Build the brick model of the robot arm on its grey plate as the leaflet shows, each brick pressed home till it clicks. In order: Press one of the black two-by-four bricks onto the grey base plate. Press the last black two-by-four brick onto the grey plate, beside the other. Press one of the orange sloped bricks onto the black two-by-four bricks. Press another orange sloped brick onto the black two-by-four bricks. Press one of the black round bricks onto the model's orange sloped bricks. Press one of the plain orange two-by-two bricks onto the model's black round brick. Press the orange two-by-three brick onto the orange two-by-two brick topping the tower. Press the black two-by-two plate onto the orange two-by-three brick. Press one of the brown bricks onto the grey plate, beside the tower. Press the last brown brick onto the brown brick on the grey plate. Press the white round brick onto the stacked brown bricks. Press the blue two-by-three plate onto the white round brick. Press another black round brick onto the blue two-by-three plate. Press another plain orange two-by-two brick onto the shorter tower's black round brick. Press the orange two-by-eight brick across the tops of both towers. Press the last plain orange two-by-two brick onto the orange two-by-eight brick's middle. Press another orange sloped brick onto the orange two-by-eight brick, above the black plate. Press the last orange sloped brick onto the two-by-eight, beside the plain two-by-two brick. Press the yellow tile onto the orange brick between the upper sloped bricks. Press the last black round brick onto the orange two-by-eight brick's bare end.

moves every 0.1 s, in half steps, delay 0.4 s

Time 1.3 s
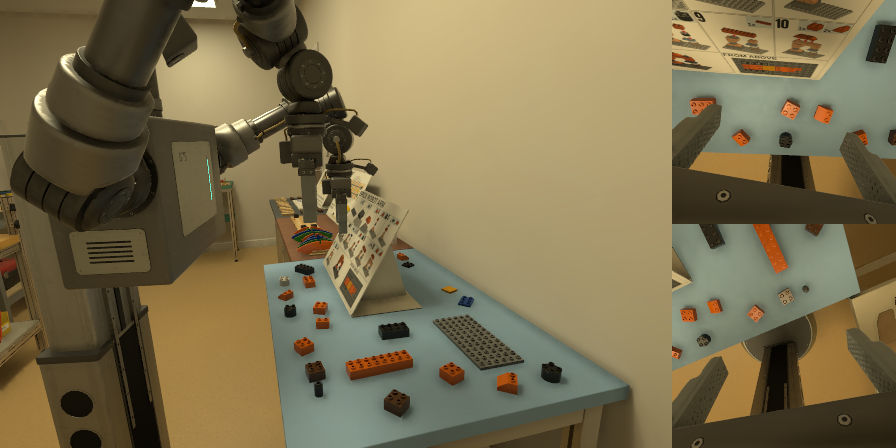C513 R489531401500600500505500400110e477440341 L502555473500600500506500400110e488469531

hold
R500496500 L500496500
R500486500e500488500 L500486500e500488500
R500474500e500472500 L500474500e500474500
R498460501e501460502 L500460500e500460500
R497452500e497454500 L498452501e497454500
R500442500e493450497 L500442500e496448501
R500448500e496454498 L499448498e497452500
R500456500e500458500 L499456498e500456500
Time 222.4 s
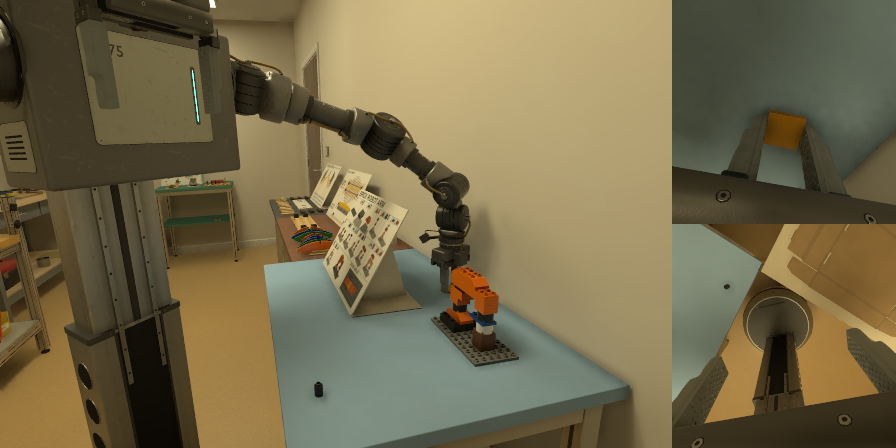C513 R455491352500600500447500415110e411400310 L578609492500600500583500555031e531499502

L499468498
L498448494
L494436485
L486428456
L475428427
L471428408
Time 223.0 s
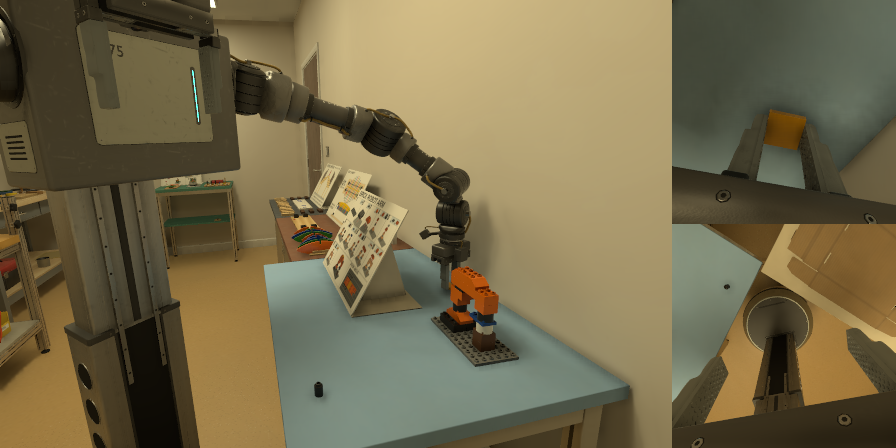C513 R455491352500600500447500415110e411400310 L578606492500600500583500555031e531497504

L471426408501504502500
L474422408501516502500
L479420415500530500500
L488420410498546501500e518454460
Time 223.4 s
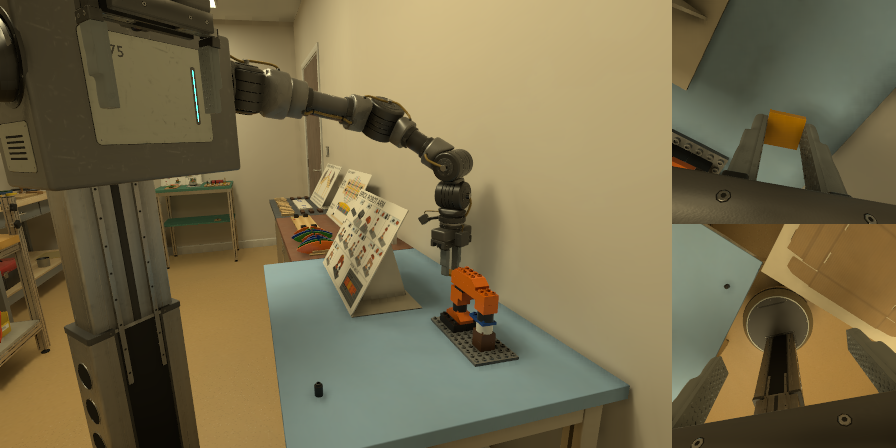C513 R455491352500600500447500415110e411400310 L575591482501600500583500555031e532488509

L496428407500552503500e522458441
L499442395501538502500e525466418
L498456391501520502500e519472413
L498470401e517474414
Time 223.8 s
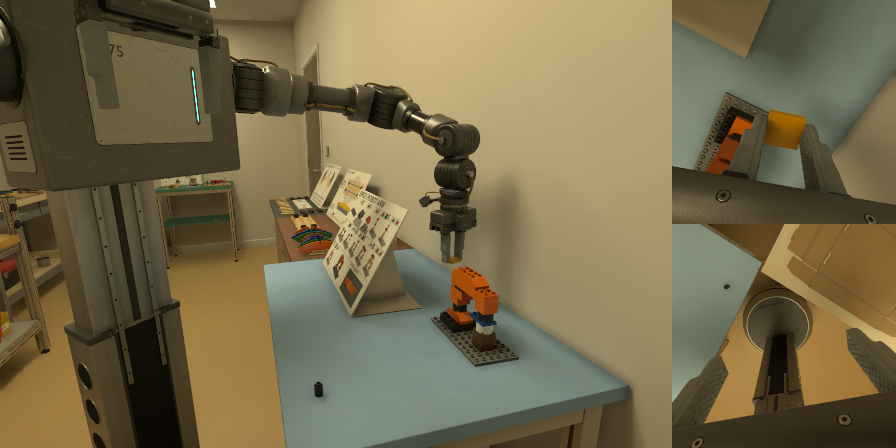C513 R455491352500600500447500415110e411400310 L570575464501600500590499543031e535480506

L499480422500502500500e510480431
L499486447
L498494470
L498496487
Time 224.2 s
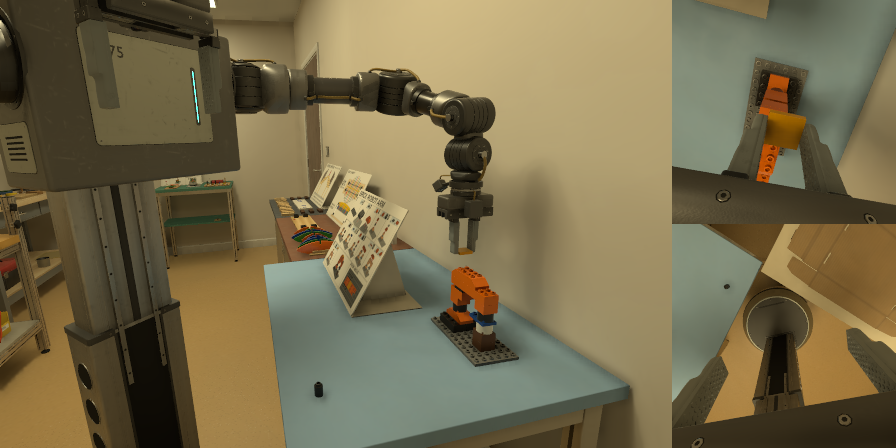C513 R455491352500600500447500415110e411400310 L570565443500600500598500521031e539473492

hold
hold
hold
L500500500
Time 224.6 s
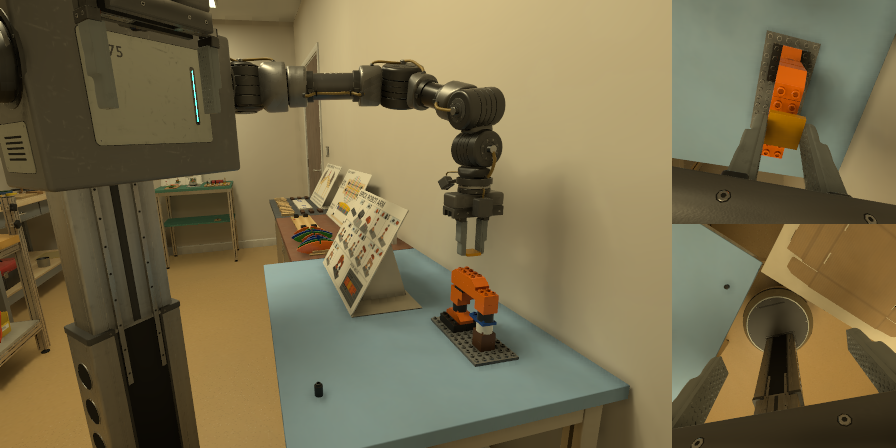C513 R455491352500600500447500415110e411400310 L570562434500600500598500521031e540470481

hold
hold
L500514500
L500530500502500499500
L501538502
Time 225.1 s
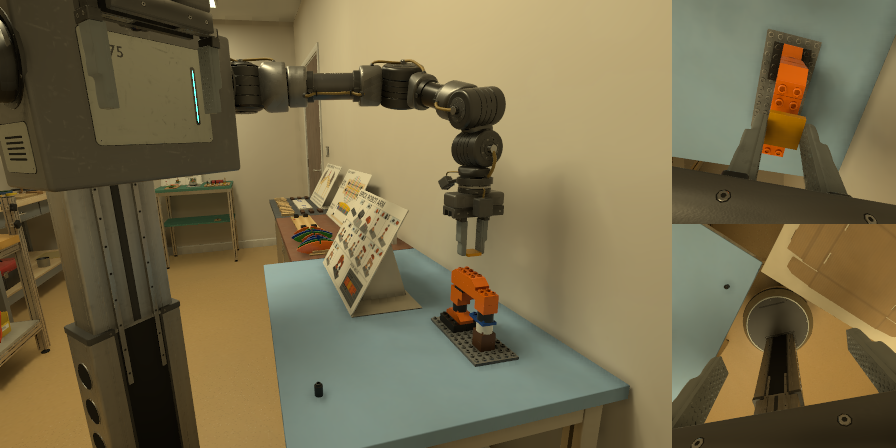C513 R455491352500600500447500415110e411400310 L570562433500600500598500521031e540470481

L500536500
L500528500
L498520501
L500512500
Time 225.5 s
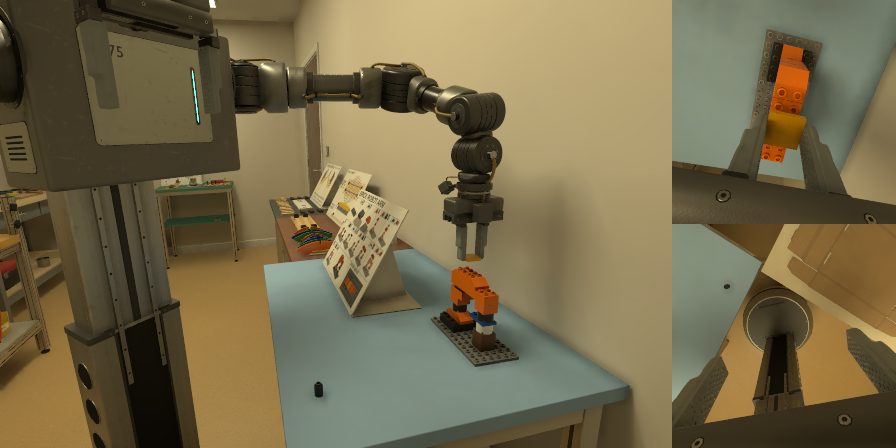C513 R455491352500600500447500415110e411400310 L570566433500600501598500521031e541472480

L499508498
L500508500
L500510500
L500514500
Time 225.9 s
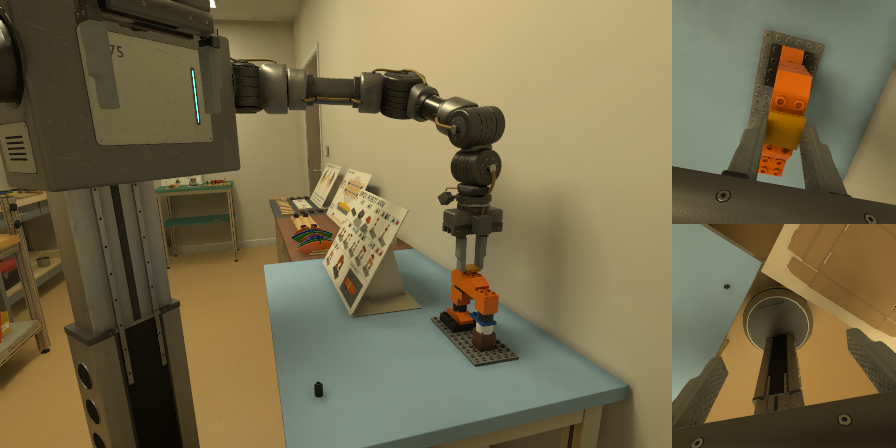C513 R455491352500600500447500415110e411400310 L570571433500600501598500521031e540475479

L500518500
L500518500
hold
L500510500
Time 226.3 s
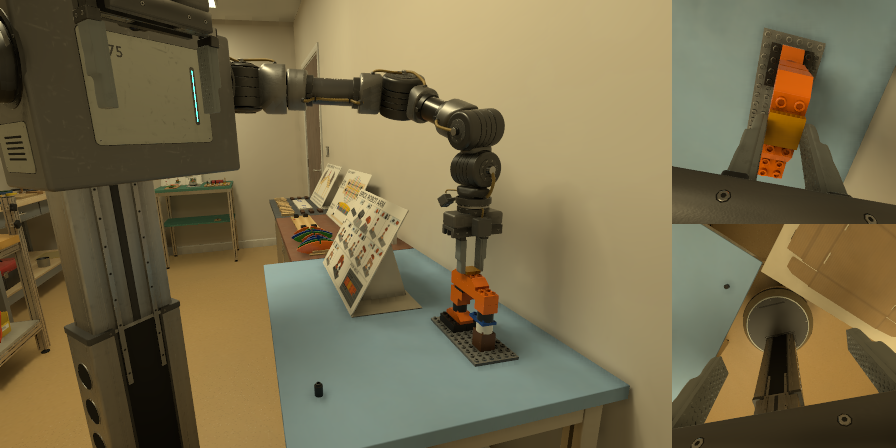C513 R455491352500600500447500415110e411400310 L570572433500600501598499521031e540476479

L500506500
L500502500
hold
L500500500
hold
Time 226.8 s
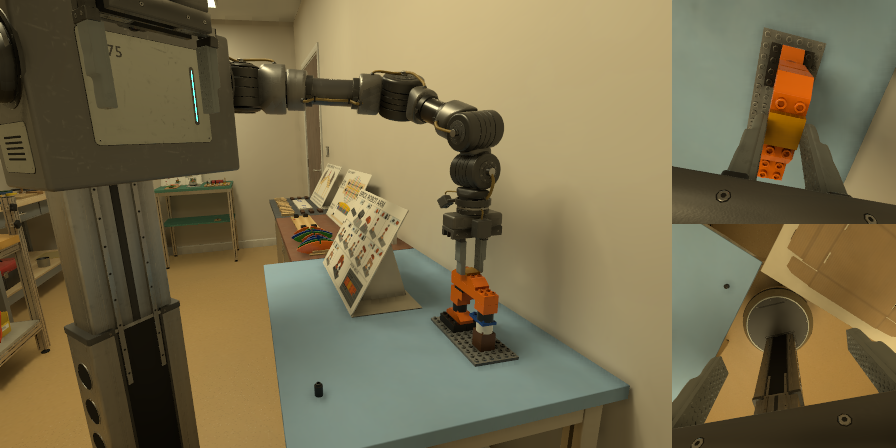C513 R455491352500600500447500415110e411400310 L570573433501600501598499521031e540477478

hold
L498500501500500500513
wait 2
L500500500
L500492500
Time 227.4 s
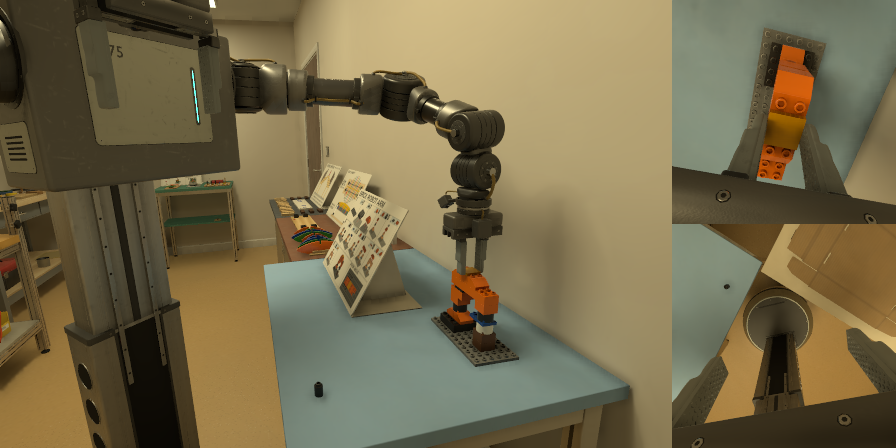C513 R455491352500600500447500415110e411400310 L570573433500600501598499521031e540476479

L500478500
L494464495
L482454488
L457462474501502502492
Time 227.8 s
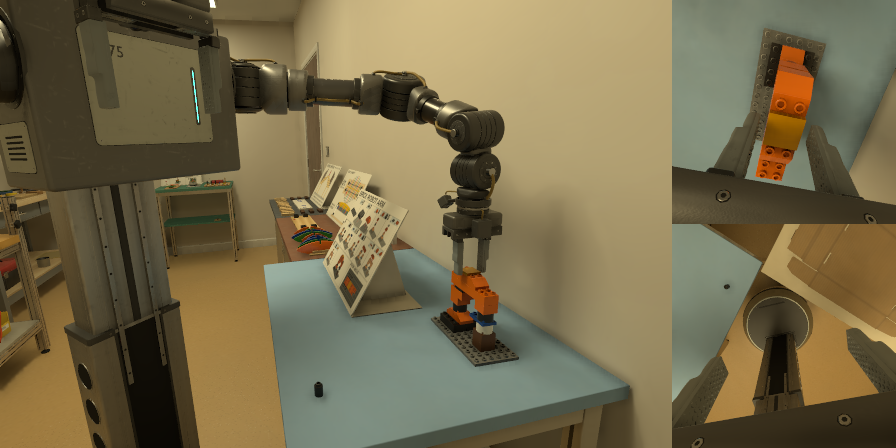C513 R455491352500600500447500415110e411400310 L570573433500600500598499521044e540476479

L427482456e501486484
L405502442500504500500e502488472
Re500502500 L394510438500506500500e501492463
L393518443500506500500e500506456
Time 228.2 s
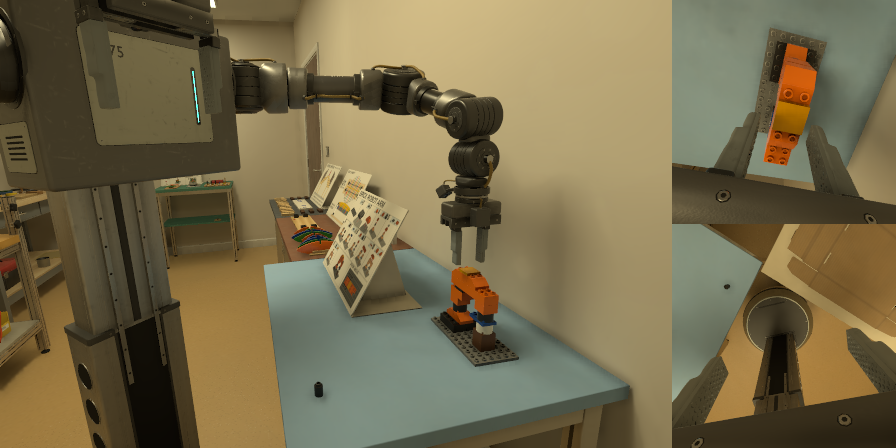C513 R455491352500600500447500415110e411400310 L569567432501600500598499521044e540473480

L393524443498506501500
L395532449500506503500
L394538450500508503500
L397538448500508500500
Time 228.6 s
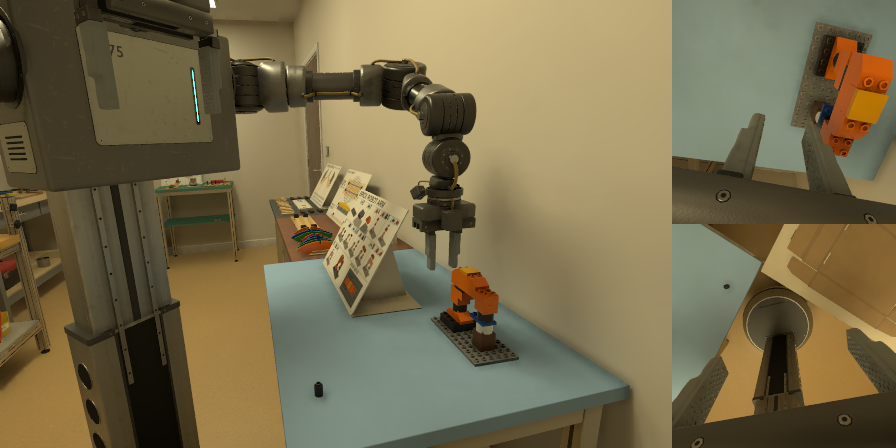C513 R455491352500600500447500415110e411400310 L549566421501600501598499517036e541470476

L399536444500506500500
L398532443500506500500
L398532443500506500500
L400534441498508501500
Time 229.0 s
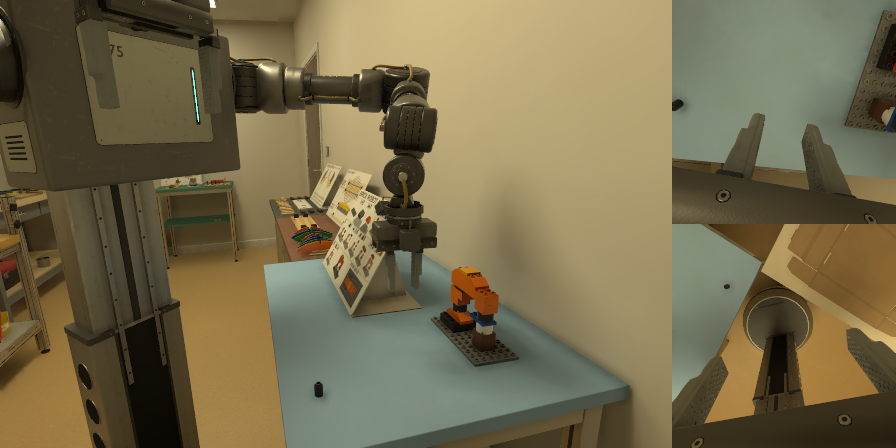C513 R455491352500600500447500415110e411400310 L528572410500600500599500513036e540476464

L402538442498506501500
L414542448500506500500e455538416
L434544459500504500500
L456540472
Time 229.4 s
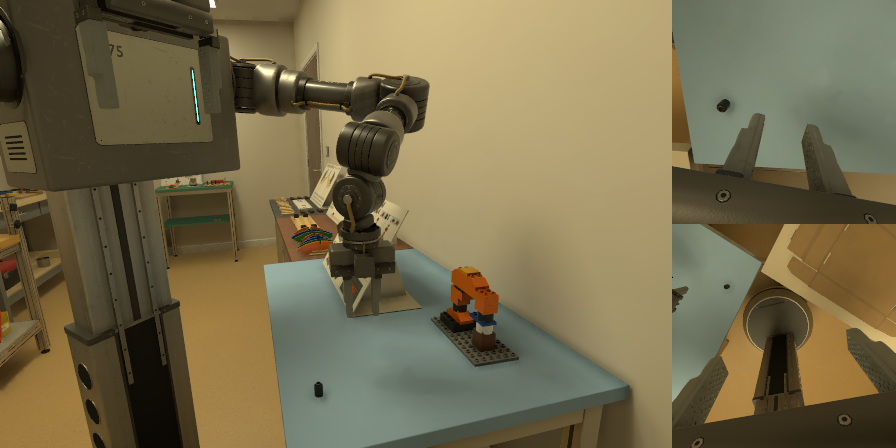C513 R455491352500600500447500415110e411400310 L507579398500600501600500508036e536483447

L474532484
L488524494
L497514500500502500500
L498508501
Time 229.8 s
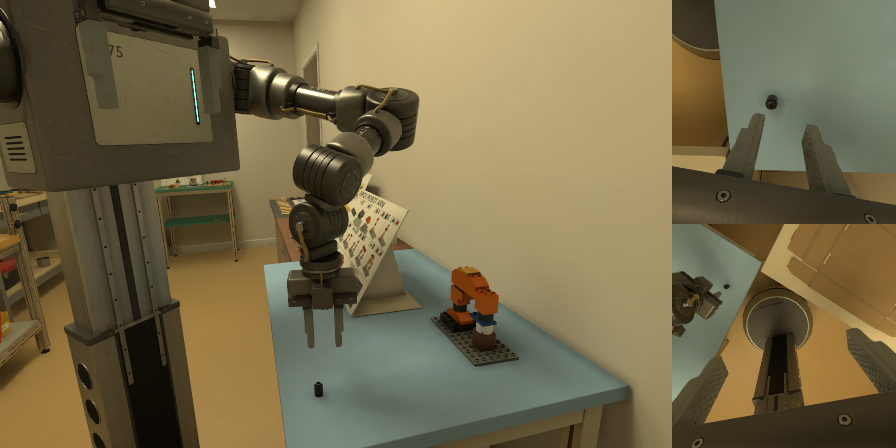C513 R455491352500600500447500415110e411400310 L493586389500600501600500505036e527491431

hold
hold
hold
hold
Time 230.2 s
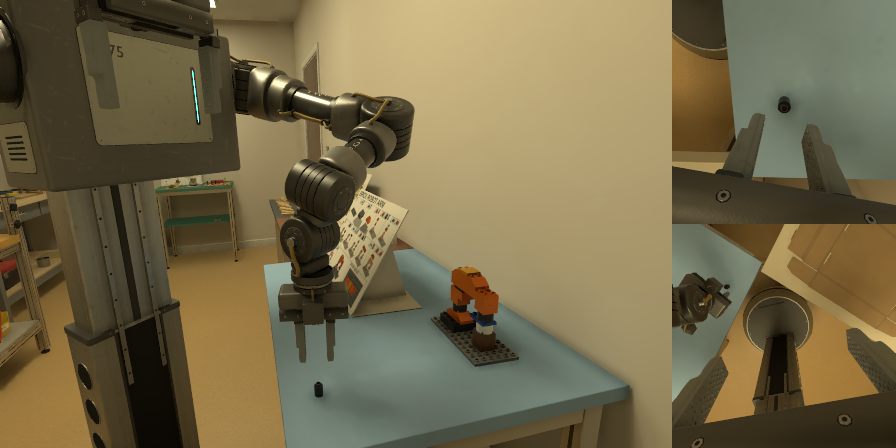C513 R455491352500600500447500415110e411400310 L489592387500600501600500504036e524496428

L503522500
L503546500
L500562500
L500560500
L498548501
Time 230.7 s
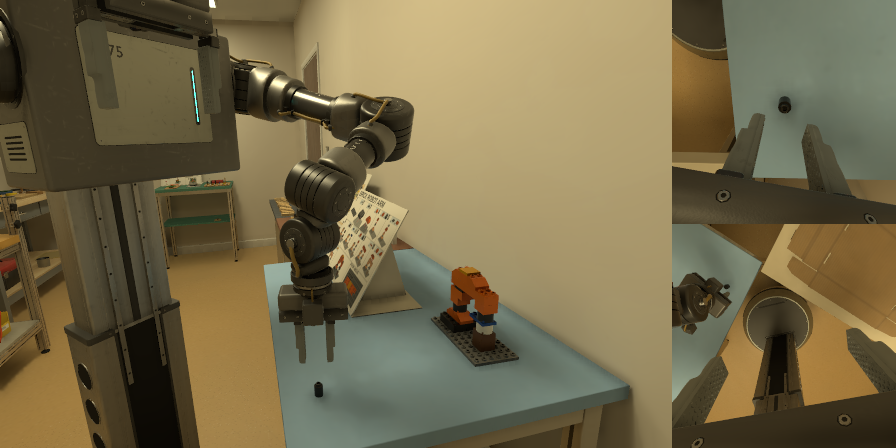C513 R455491352500600500447500415110e411400310 L489592387500600500600500504036e524496428

L500530500
L500518500
L500510500
hold
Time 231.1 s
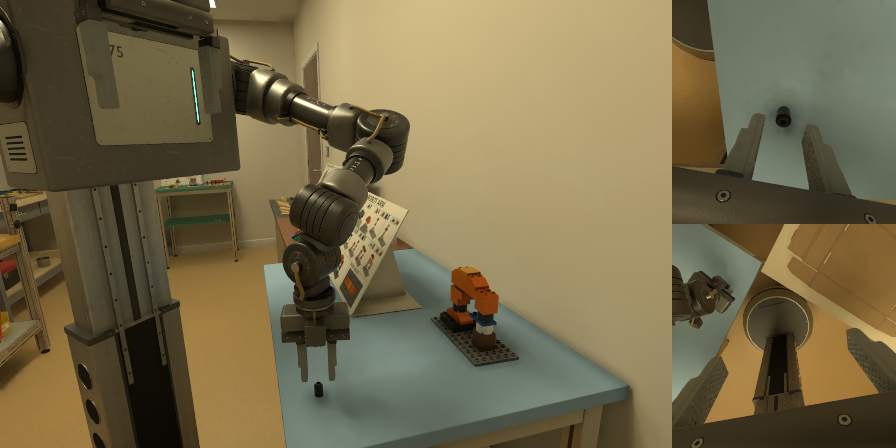C513 R455491352500600500447500415110e411400310 L489601387500600501600500504036e522503428

hold
L500500500499500498471
hold
hold
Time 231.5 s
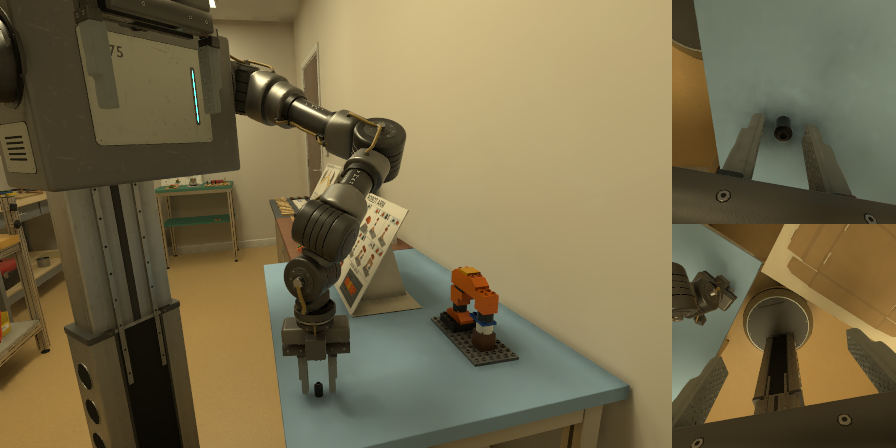C513 R455491352500600500447500415110e411400310 L489607387500600501600500504036e520506429

hold
hold
hold
hold
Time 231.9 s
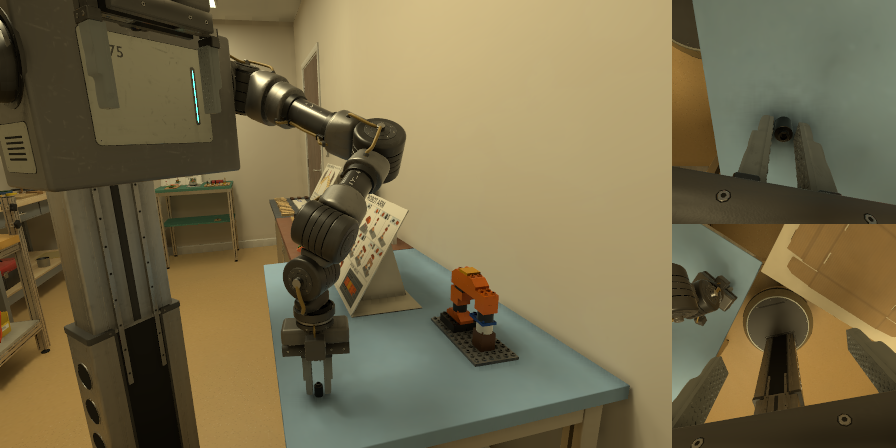C513 R455491352500600500447500415110e411400310 L489608387500600500600500504021e520506429

hold
L498480501
L504460502
L527446508
L555446515501498502500
L583450524501496502500
L601458531501494502500
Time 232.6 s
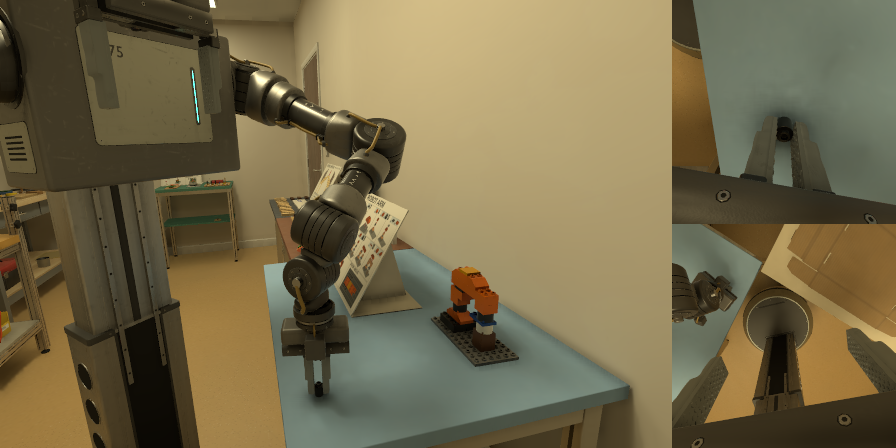C513 R455491352500600500447500415110e411400310 L489607387501600500600499504015e521506429

L610462535500492500500
L609464536500492500500
L607462540500492500500
L604462544500490500500e527456559
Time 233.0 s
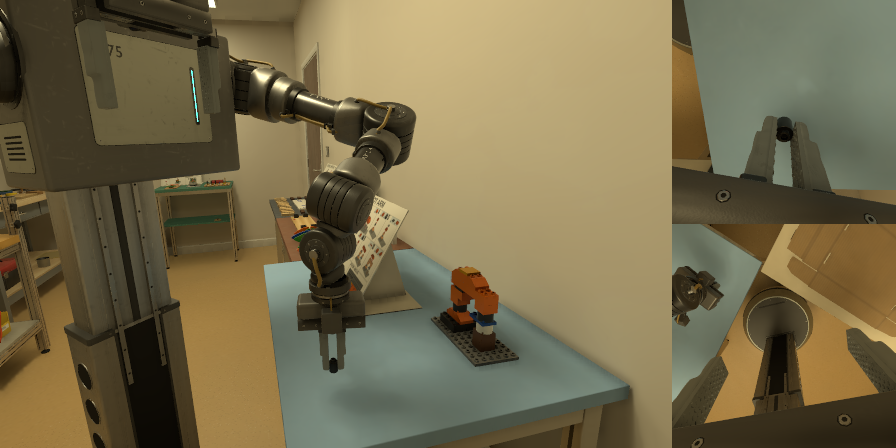C513 R455491352500600500447500415110e411400310 L499596390500600500600500505015e527497434

L605460548500490500500e524452559
L602458547500492500500e519456555
L603454545500492500500
L604450539502492499500
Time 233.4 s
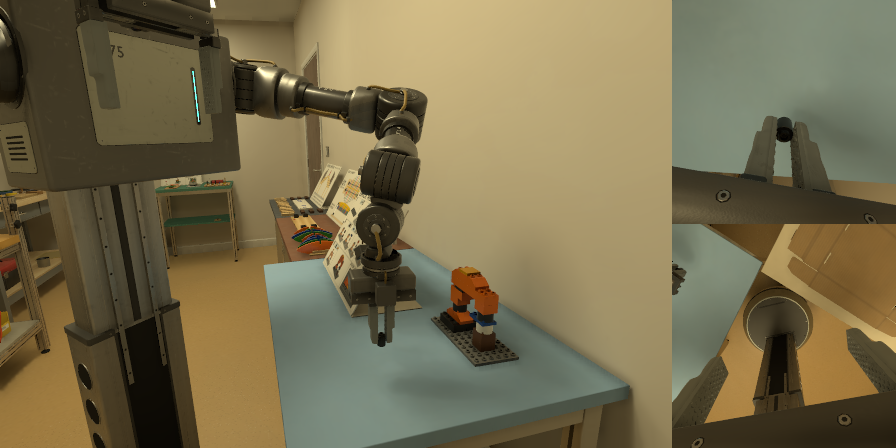C513 R455491352500600500447500415110e411400310 L521588397500600500599500510015e535489448

L605450534502492499500
L603448528
L595452526
L587456522499498498500
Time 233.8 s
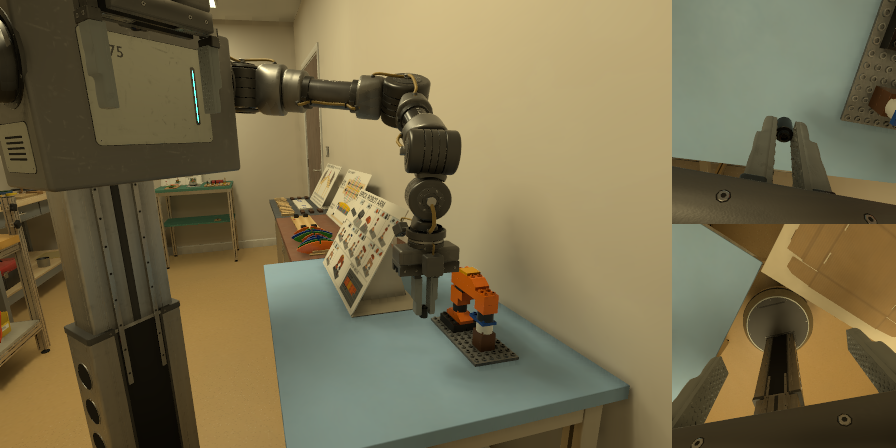C513 R455491352500600500447500415110e411400310 L542580407500600500599500517015e539480459

L565470515
L540480508
L518490504
hold
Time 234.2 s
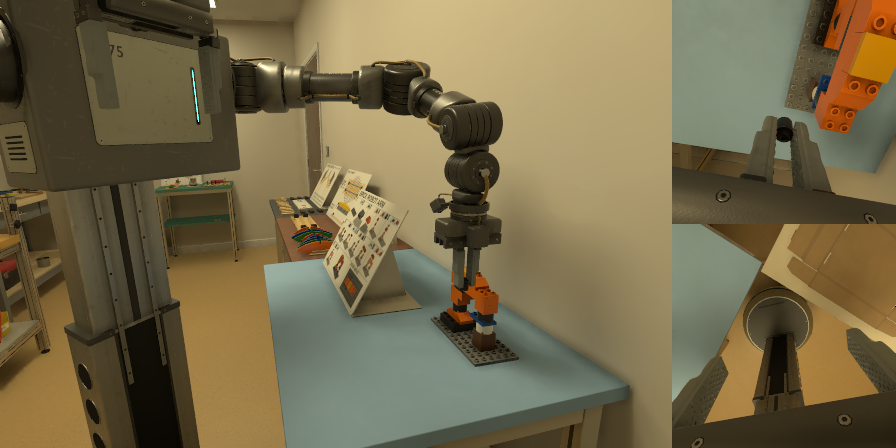C513 R455491352500600500447500415110e411400310 L562570413500600500598500520015e540473462

hold
hold
hold
L500516500
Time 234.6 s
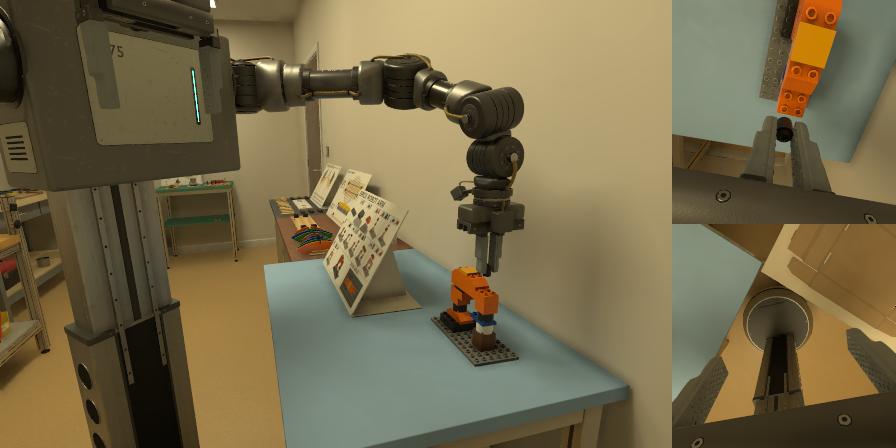C513 R455491352500600500447500415110e411400310 L572565415500600500598500521015e540470461

L500530500
L499538498502500499500
L499536498
L500528500
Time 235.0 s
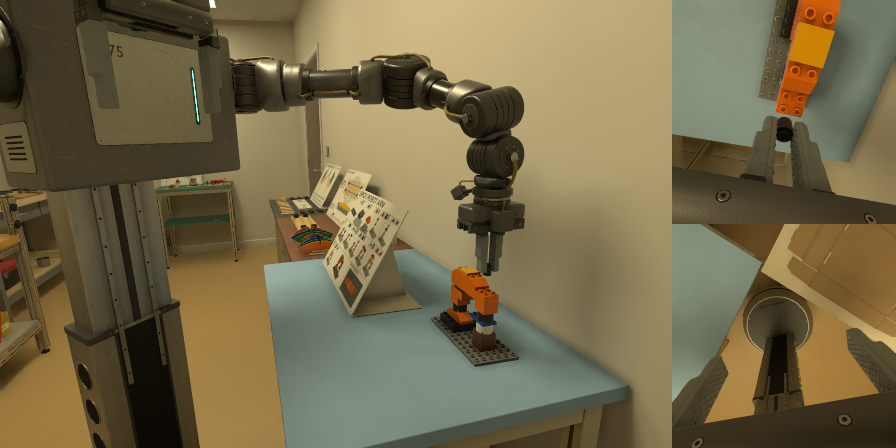C513 R455491352500600500447500415110e411400310 L572565415500600500598500521015e540470461

L498520501
L500512500
L500508500
L500508500
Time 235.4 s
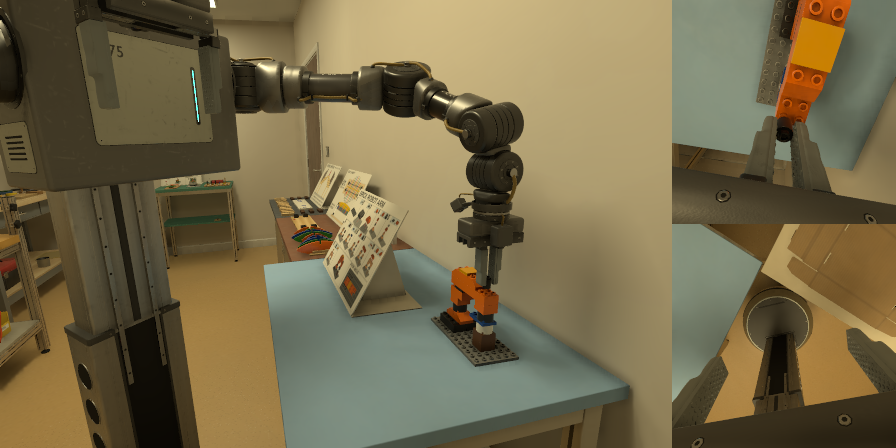C513 R455491352500600500447500415110e411400310 L572571415501600501598499521015e539475459

L500510500
L500510500
L500510500
hold
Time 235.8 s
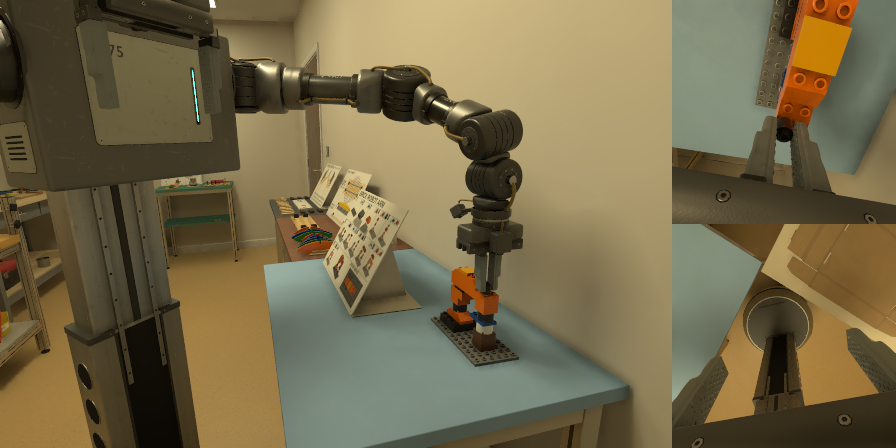C513 R455491352500600500447500415110e411400310 L572575415501600500598499521015e539477459

hold
L500506500
L500504500
L500502500
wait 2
L500502500500500500513
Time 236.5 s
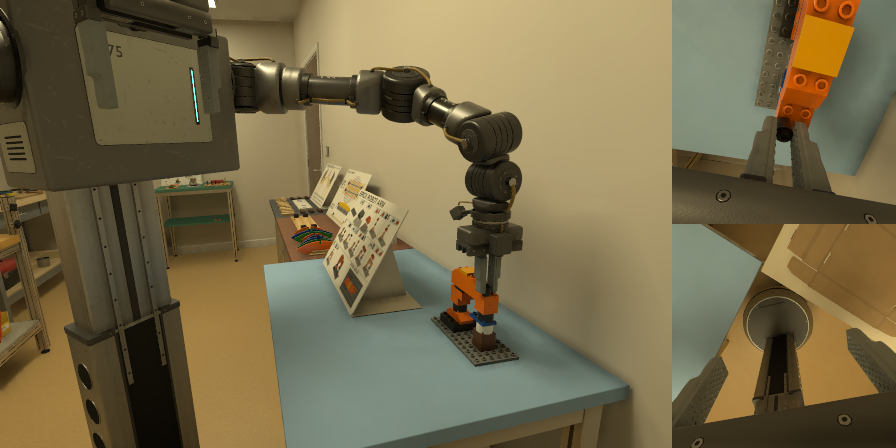C513 R455491352500600500447500415110e411400310 L572576415501600501598499521015e539477458

hold
hold
hold
L498496501
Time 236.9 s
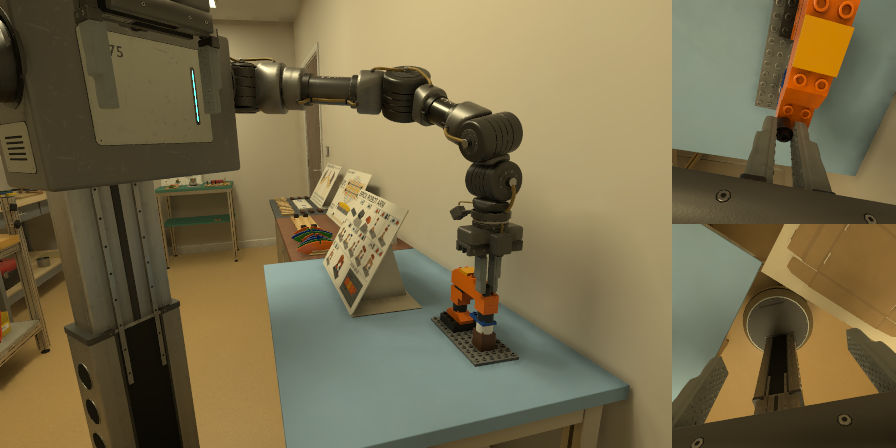C513 R455491352500600500447500415110e411400310 L572576415501600501598499521015e539477458

L498486501
L500472500500500503500
L500454500
L503438500500500500540
L506418501500500500540
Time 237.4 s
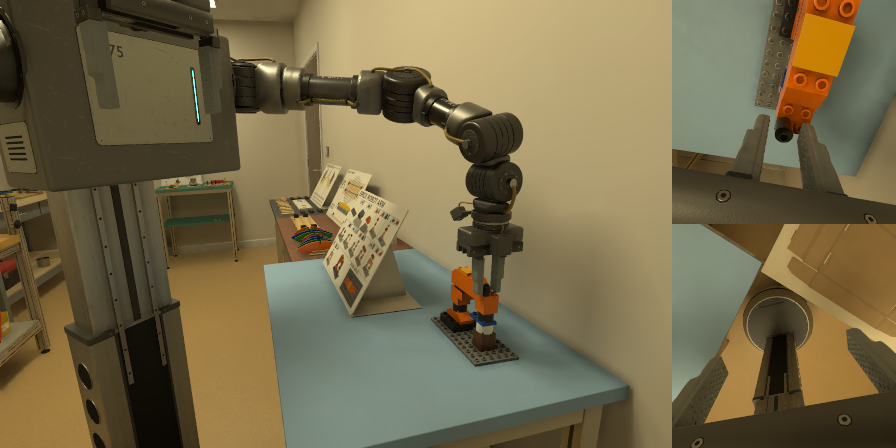C513 R455491352500600500447500415110e411400310 L572576415501600501598499521028e539477458

L509406499500500500540
L508412497500500500540
L505432497500500500527
L504452499
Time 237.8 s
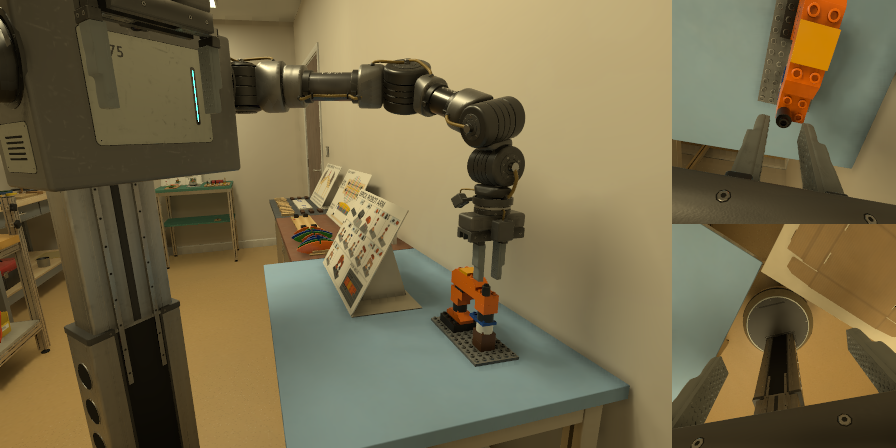C513 R455491352500600500447500415110e411400310 L572567415500600501598500521028e540472460

L504468499
L502484499
L502492499
L500496500
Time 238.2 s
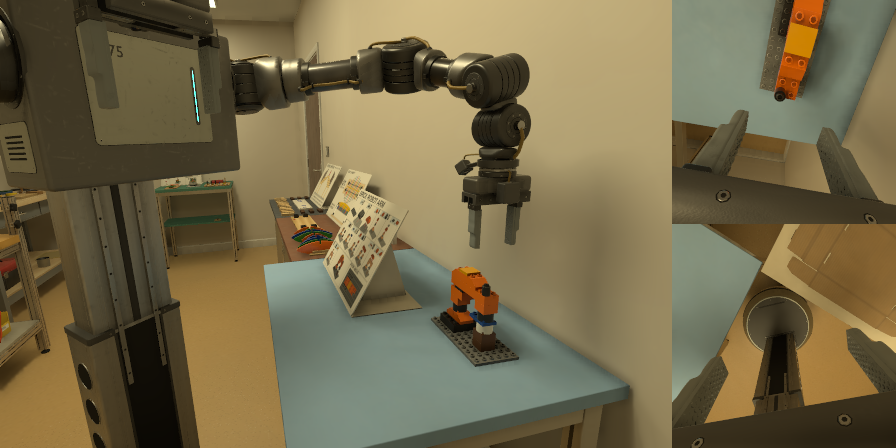C513 R455491352500600500447500415110e411400310 L573551415500600500598500521070e540462462

hold
hold
hold
hold
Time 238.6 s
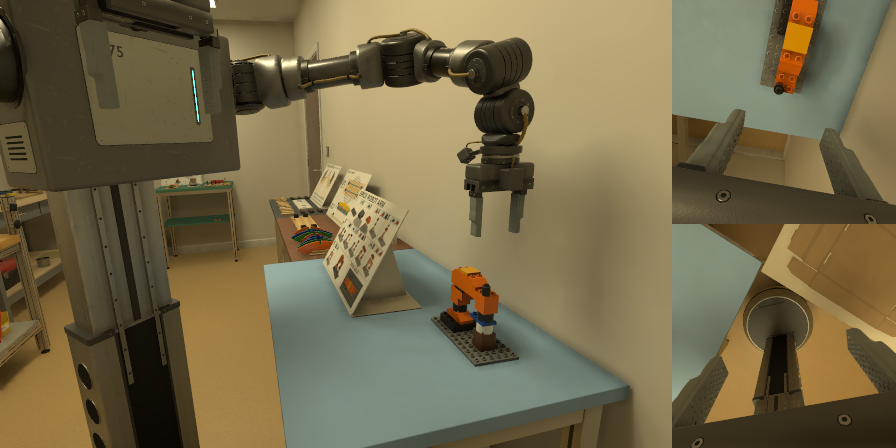C513 R455491352500600500447500415110e411400310 L574546415500600500598500521070e539459462

hold
hold
hold
hold
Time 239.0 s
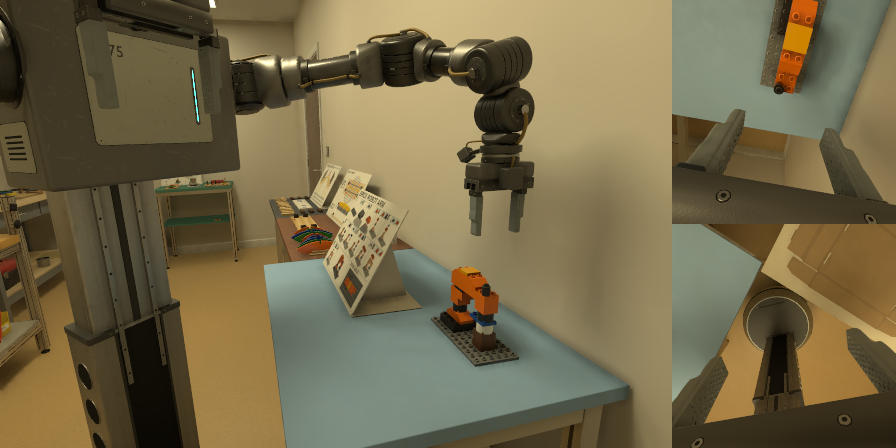C513 R455491352500600500447500415110e411400310 L574546415500600500598500521070e539459462

hold
hold
hold
hold
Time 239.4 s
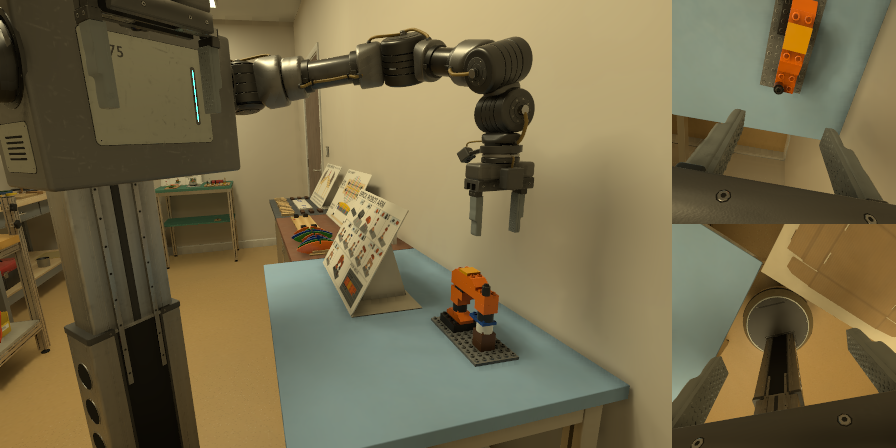C513 R455491352500600500447500415110e411400310 L574546415500600500598500521070e539459461

done
